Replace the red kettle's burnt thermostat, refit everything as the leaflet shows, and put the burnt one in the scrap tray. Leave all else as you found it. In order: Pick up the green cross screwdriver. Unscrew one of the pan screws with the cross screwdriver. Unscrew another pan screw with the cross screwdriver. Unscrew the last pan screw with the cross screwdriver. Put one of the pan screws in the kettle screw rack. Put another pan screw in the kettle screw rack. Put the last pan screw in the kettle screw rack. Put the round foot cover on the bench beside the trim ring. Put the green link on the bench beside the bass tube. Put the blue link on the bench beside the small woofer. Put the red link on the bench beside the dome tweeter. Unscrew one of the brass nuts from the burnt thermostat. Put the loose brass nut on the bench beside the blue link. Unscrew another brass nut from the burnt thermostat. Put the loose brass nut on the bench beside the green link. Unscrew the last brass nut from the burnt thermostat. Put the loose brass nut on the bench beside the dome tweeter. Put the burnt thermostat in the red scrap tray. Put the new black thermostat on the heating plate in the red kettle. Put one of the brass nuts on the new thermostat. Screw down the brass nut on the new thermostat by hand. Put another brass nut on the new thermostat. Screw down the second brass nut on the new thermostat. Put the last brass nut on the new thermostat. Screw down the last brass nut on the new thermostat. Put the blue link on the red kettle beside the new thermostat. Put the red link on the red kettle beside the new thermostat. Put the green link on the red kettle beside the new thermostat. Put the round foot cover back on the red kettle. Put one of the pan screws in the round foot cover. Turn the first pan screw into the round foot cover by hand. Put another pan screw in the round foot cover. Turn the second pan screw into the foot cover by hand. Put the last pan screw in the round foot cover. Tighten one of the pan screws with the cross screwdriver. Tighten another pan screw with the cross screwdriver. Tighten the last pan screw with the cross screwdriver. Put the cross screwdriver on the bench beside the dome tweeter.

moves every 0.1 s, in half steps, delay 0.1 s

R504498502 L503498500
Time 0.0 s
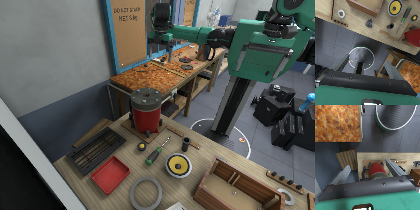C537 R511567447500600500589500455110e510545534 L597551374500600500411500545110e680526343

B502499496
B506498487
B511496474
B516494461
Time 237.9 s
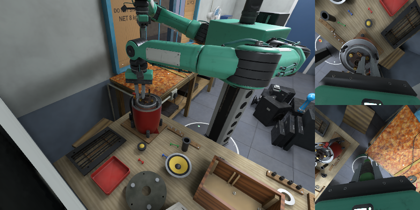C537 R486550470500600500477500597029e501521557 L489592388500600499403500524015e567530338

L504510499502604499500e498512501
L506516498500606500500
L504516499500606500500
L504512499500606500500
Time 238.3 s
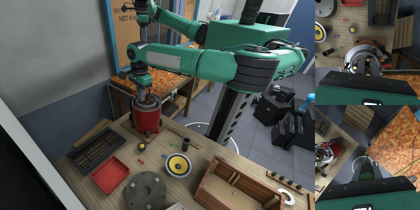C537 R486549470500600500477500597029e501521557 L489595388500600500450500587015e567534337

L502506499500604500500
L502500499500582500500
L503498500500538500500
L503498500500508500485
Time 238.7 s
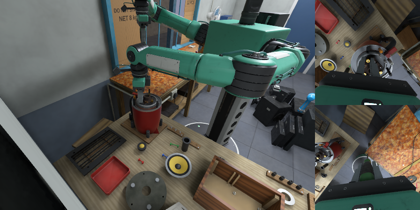C537 R486549470500600500477500597029e501521557 L489596388500600500505500600015e567536337

hold
hold
hold
L503498500500476500500
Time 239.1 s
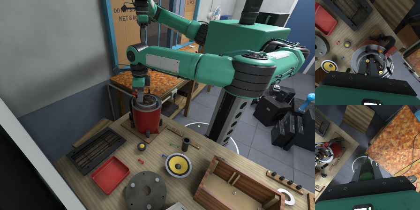C537 R486549470500600500477500597029e501521557 L489596389500600500505500600009e567536337

L503498500500434500500
L502498499500404500500e498490504
L502498499500396500500
L502498499498396501500
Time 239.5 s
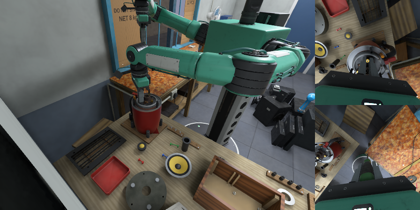C537 R486549470500600500477500597029e501521557 L489596389501600500445500583009e567534337

L502498499498394501500
L503498498501392502500
L504498499501394502500
L504498499500396500500
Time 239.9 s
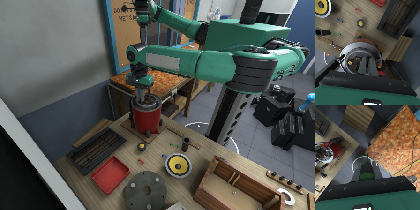C537 R486550470500600500477500597029e501521557 L489596389500600500402500518009e567533337

L504498499500396500500e498484507
L504498499500394500500
L504498499499394498500
L504498499499394498500
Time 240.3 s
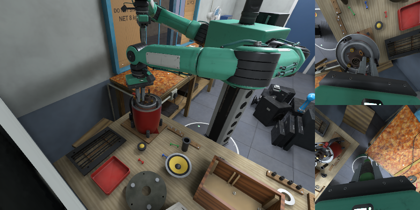C537 R486549470500600500477500597029e501521557 L489596389500600500419500442009e567529338

L506498501500394500500
L506498501500396500500
L506498501500394500500
L506498501500394500500
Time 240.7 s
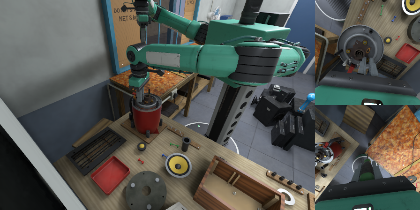C537 R486549470500600500477500597029e501521557 L489596388500600500486500401009e567527339

L506498501500394500500
L506498501500396500500e495486509
L504498499499394498500
L504498499502396499500
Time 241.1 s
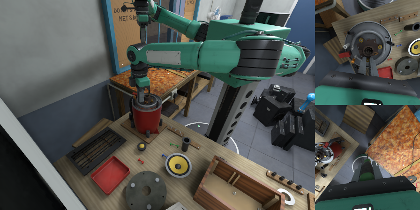C537 R486549470500600500477500597029e501521557 L489596388500600500562500421009e567524340

L503498500500394500500
L503498500500394500500e496482514
L504498502500394500500
L504498502500394500500
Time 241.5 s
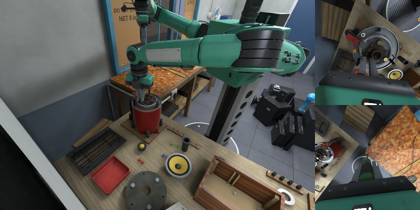C537 R486550470500600500477500597029e501521557 L489596388500600500599500490009e567520341

L504498502500394500500
L506498501500418500500
L506498501500462500500
L503498500
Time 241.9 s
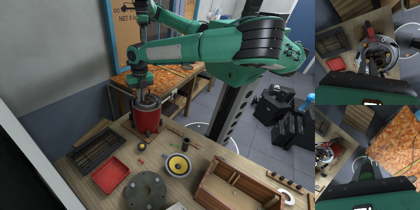C537 R486549470500600500477500597029e501521557 L489596389500600499589500545009e567517343

hold
hold
hold
L504498499500500500515
L504498499500500500503
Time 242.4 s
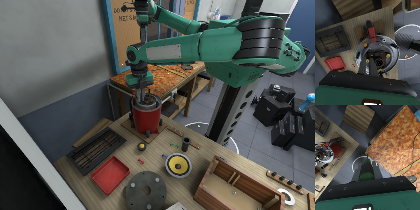C537 R486549470500600500477500597029e501521557 L489596389500600500589500545012e567517343

L503492500
L503486500
L500478497501524502500
L502480496500566500500
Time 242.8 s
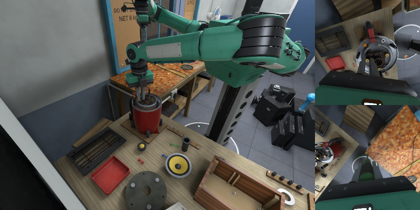C537 R486549470500600500477500597029e501521557 L489593389500600500592500539012e567516343

L503486498500596500503
L503494498500604500500
L503496498500604500500e496518495
L502498499500604500500
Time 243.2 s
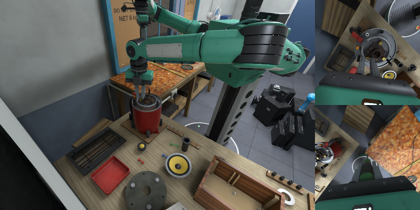C537 R486549470500600500477500597029e501521557 L489592388500600500594500465015e568520341

L503498500500606500500
L504498499500608500500
L504498499501606502500
L503498500500604500500
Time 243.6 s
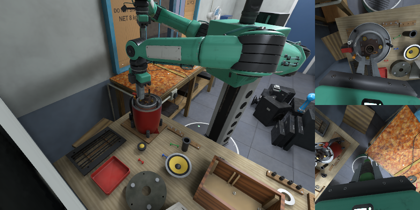C537 R486550470500600500477500597029e501521557 L489592388500600500539500408015e568524339

L503498500500604500500
L503500500500606500500e496514501
L504500499500606500500
L503498500500606500500
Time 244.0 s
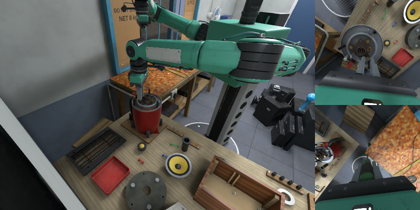C537 R486550470500600500477500597029e501521557 L489592388500600500461500408015e567526339

L503498500501606502500
L502500499501606502500
L503500498500606500500
L504498499500604500500e495506504
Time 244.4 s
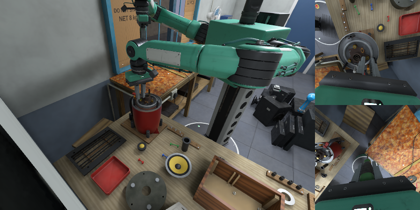C537 R486549470500600500477500597029e501521557 L489592388500600500406500465015e567530338

L503498500500604500500
L503498500500606500500
L503502498500606500500
L503510498500606500500
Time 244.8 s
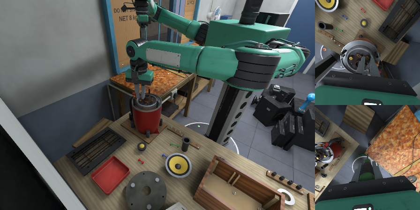C537 R486549470500600500477500597029e501521557 L489592389500600500410500543015e567532337

L504516499500604500500
L503516500500606500500
L503510500500606500500
L502504499500606500500
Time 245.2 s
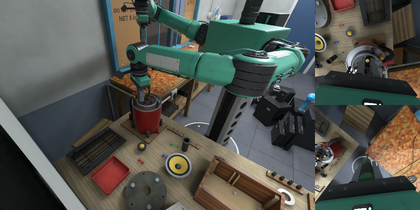C537 R485549470500600500477500597029e501521557 L489595388500600500468500595015e567536337

L504502499500582500500e495506504
L503498500500538500500
L503498500500510500485
hold
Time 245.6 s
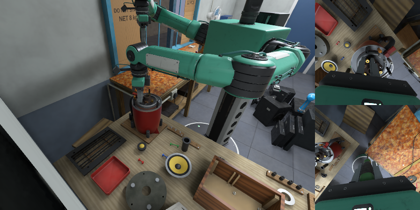C537 R486549470500600500477500597029e501521557 L489596389500600500506500600015e567536337

hold
hold
L503498498500474500500
L502498499500432500500
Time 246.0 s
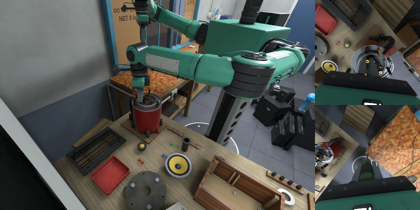C537 R486549470500600500477500597029e501521557 L489596389500600500498500600009e567536337

L503498500498404501500
L503498500498396501500
L504498499501396502500e498494501
L503498500501396502500
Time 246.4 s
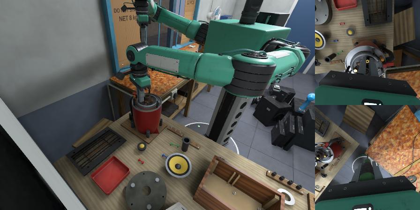C537 R486549470500600500477500597029e501521557 L489596388500600500430500571009e567535337

L503498500500394500500
L504500499500394500500
L503500500500392500500e499488506
L503500500500394500500
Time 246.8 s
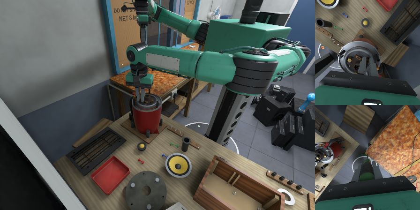C537 R486550470500600500477500597029e501521557 L489596388500600500400500498009e567532338

L503500500500396500500
L503500500500394500500
L503500500500392500500
L502500499498394501500
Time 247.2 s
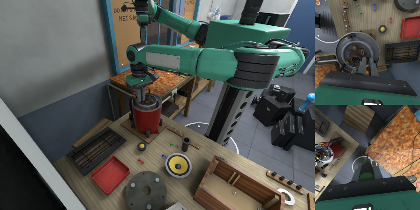C537 R486549470500600500477500597029e501521557 L489596388501600500432501426009e567530338

L502500499498396501500
L502498499500394500500
L503498498500394500500e498488504
L503498498498394501500
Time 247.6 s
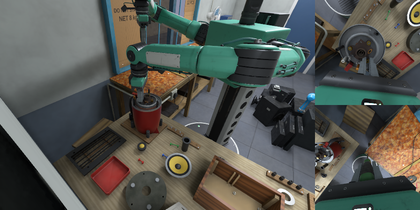C537 R486549470500600500477500597029e501521557 L489596389501600500506500400009e567528338

L503500498498394501500
L503500498500394500500
L502500496500394500500e499484508
L503500498498394501500
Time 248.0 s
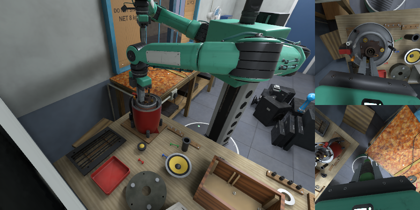C537 R486550470500600500477500597029e501521557 L489596389500600501576500435009e567524339

L503500498498394501500
L503500498500394500500
L503500498500394500500
L503500498500394500500
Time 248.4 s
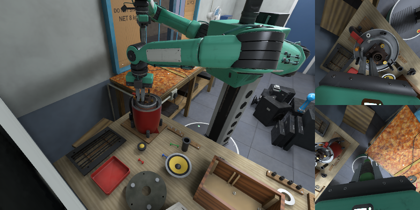C537 R486549470500600500477500597029e501521557 L489596389500600500599500510010e567521341

L503500498500418500500
L503500498499460498500
hold
L505500496500500500500
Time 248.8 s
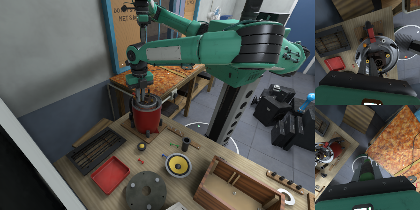C537 R486549470500600500477500597029e501521557 L489596389500600500589500546009e567519342

hold
hold
L504500499
L504500499500500500515
L504500499500500500503
